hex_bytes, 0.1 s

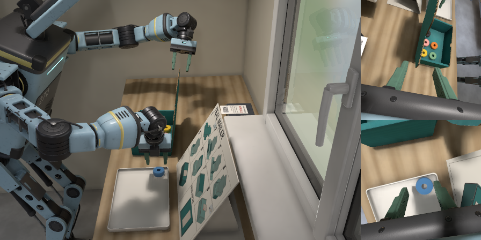R -104 812 1092, -1 97 26, 100 1 1, 52. L -14 630 1514, -15 78 -61, -99 -15 6, 50. Base. Camera 876, -1 51 86, 100 2 0

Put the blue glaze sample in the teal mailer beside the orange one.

7F87FF8048008008008818008008008008008008A8800800800
